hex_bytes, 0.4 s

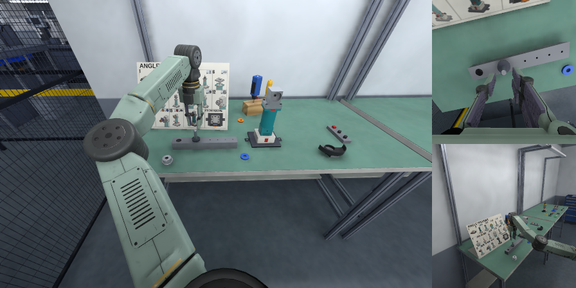R -91 347 579, 0 100 0, 97 0 -23, 33. Base. Head 9 39. Camera 482, 0 63 78, 100 0 0

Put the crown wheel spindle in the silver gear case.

7F57FDA1080180081DBA9800800800800800
